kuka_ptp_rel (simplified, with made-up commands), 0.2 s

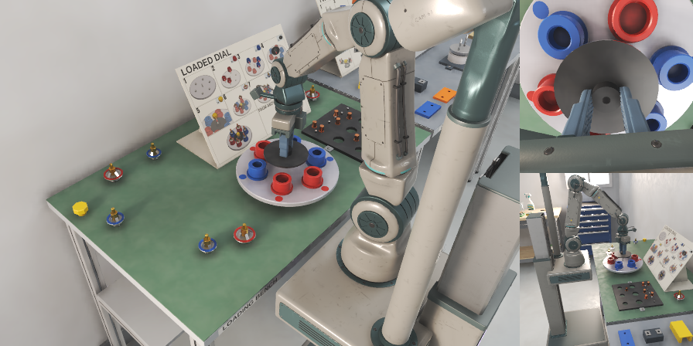R joints -6 6 -24 129 3 46 -40, 394 -98 121, -1 0 -100, 34 -94 0, 29. Torso joints 488. Base. Camera -212 710 885, 50 -58 -64, -76 -65 0

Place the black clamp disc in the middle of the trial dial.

PTP_REL {A1 0.67, A2 0.40, A3 -0.29, A4 0.45, A5 0.57, A6 -0.83, A7 -1.40}
GRIP(19.2)
